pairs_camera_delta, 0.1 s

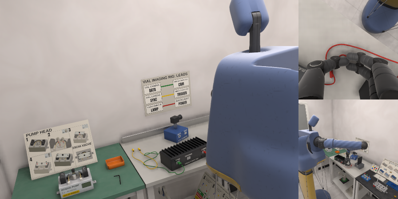R 483 309 1680, 12 95 29, -65 30 -70, 0, tips 0 -8 159, 15 5 160, -15 5 160. Base. Camera 860, -11 -95 -29

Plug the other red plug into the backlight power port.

position x=-1 y=+6 z=+0 rotation rx=+0.0 ry=-0.1 rz=+0.3 thumb thumb_x=+0 thumb_y=-2 thumb_z=-3 index index_x=+0 index_y=+5 index_z=-2 middle middle_x=+0 middle_y=+4 middle_z=-2 | base forward=+0 left=+0 turn_left=+0.0
